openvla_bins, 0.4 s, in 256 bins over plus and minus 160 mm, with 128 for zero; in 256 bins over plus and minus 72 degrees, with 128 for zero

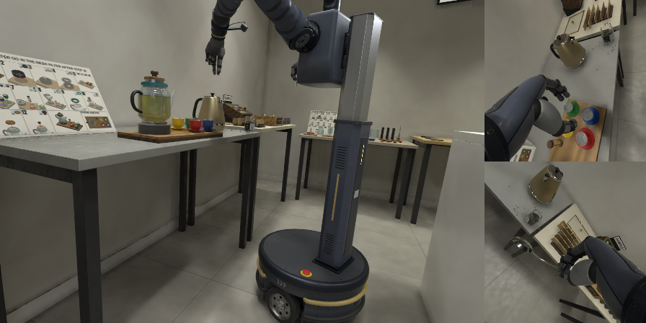R 351 -516 1679, 5 94 34, -98 -2 21, 0, tips 14 42 124, 23 52 125, 6 54 125, -10 43 56, -22 42 51. L -109 -404 1184, -6 98 19, 28 20 -94, 46, tips 15 -16 124, 24 -77 125, 6 -78 126, -10 -40 66, -22 -39 60. Base. Camera 931, 7 -98 -19

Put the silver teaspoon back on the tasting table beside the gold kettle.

127 142 131 128 128 128 0 128 128 128 128 128 128 128 128 128 128 128 128 128 128 128 127 142 131 128 128 128 122 128 128 128 128 128 128 128 128 128 128 128 128 128 128 128 128 128 128
